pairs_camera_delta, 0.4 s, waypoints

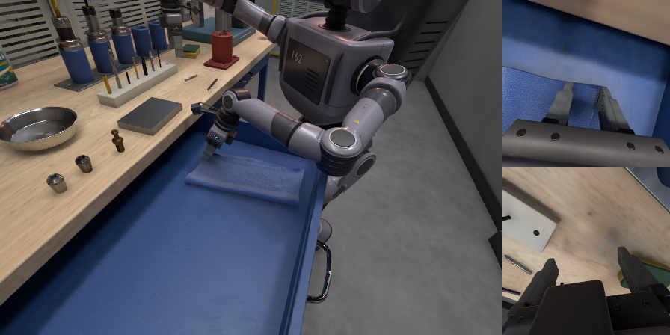R -290 -456 946, -6 75 66, -43 -62 66, 94. L -134 -49 778, -46 60 65, 24 -62 75, 40. Camera 1260, 6 -75 -66

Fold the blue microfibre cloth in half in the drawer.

R: position x=+0 y=+0 z=+0 | L: position x=+7 y=-12 z=-3 rotation rx=+0.0 ry=+0.1 rz=+0.2 grip=-1
